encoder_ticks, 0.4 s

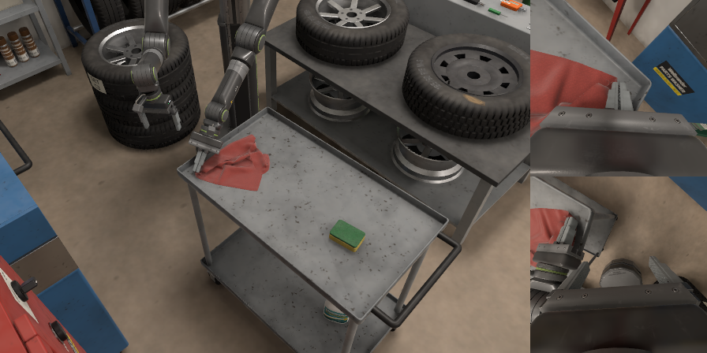R joints 40 5 71 12 -107 19, 618 -183 922, 3 8 -100, -15 -99 -9, 110. L joints 50 -15 15 -6 -14 24, 710 -63 805, 68 -32 -66, -14 -94 31, 2. Torso joints 807. Camera 1772 280 2001, -65 -6 -76, -6 100 -3
2506,2102,2852,2184,833,2260,110,2615,1875,2216,1981,1891,2324,2,807

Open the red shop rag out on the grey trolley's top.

2507,2102,2848,2185,835,2259,110,2649,1877,2131,1963,1962,2367,5,807
